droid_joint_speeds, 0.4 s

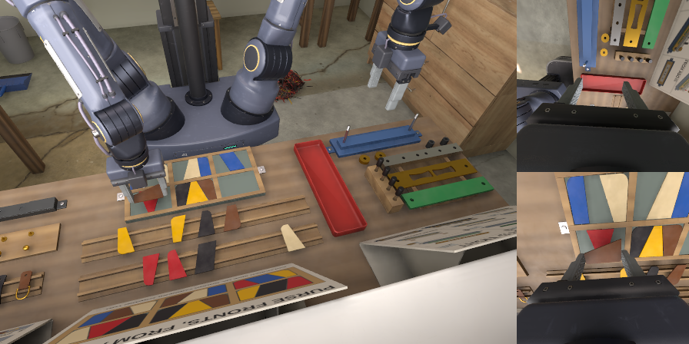R joints -22 18 -12 124 -23 44 27, 350 -173 46, 0 0 -100, -2 100 0, 68. L joints 17 -4 1 96 -19 82 -105, 339 391 232, 0 0 -100, 100 0 0, 75. Torso joints 380. Camera 847 -46 674, -61 18 -77, 26 97 2

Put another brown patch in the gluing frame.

[-0.17, -0.08, -0.15, 0.13, 0.00, -0.04, 0.77, 0.41, 0.00, 0.00, 0.00, 0.00, 0.00, 0.00, 0.00, 0.32, 0.000]
